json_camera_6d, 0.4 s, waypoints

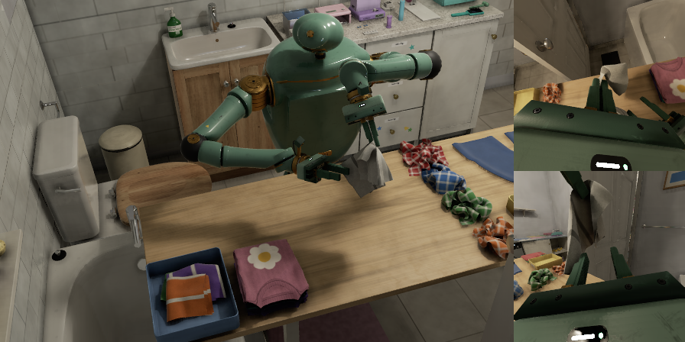R 246 8 1550, 77 21 -60, -64 33 -70, 40. L 324 -77 1459, 26 95 -17, -91 29 29, 2. Base. Camera 1243, -7 -78 -62
{"right": {"position": [0.246, 0.008, 1.550], "rotation": [-0.056, -0.922, -0.384, -0.636, 0.329, -0.698], "gripper": 0.040}, "left": {"position": [0.324, -0.077, 1.459], "rotation": [-0.325, -0.076, -0.943, -0.910, 0.295, 0.290], "gripper": 0.002}, "base": [0.000, 0.000, 0.000]}

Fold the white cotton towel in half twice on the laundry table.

{"right": {"position": [0.224, 0.007, 1.579], "rotation": [-0.038, -0.893, -0.449, -0.502, 0.406, -0.764], "gripper": 0.040}, "left": {"position": [0.334, -0.079, 1.483], "rotation": [-0.491, -0.011, -0.871, -0.863, 0.141, 0.485], "gripper": 0.004}, "base": [0.000, 0.000, 0.000]}
